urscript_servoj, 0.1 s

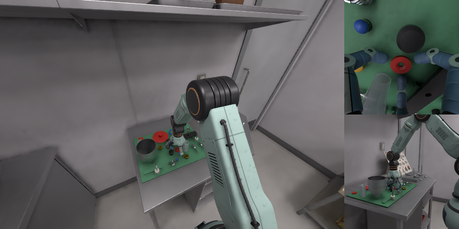R joints 12 30 108 3 37 -4, 443 -96 10, -3 1 -100, 98 -17 -3, 48, tips 0 -32 132, 27 16 132, -27 16 132. Torso joints 280. Base. Camera 48 167 665, 70 -39 -60, -49 -87 0
servoj([0.2054, 0.5150, 1.8850, 0.0464, 0.6415, -0.0674])
rq_move(170)
set_thumb([0.000, -0.032, 0.132])
set_index([0.027, 0.016, 0.132])
set_middle([-0.027, 0.016, 0.132])
set_torso([0.280])
set_base([0.000, 0.000, 0.0000])

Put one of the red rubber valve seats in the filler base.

servoj([0.2052, 0.5030, 1.9128, 0.0424, 0.5967, -0.0644])
rq_move(169)
set_index([0.027, 0.016, 0.133])
set_middle([-0.028, 0.016, 0.132])
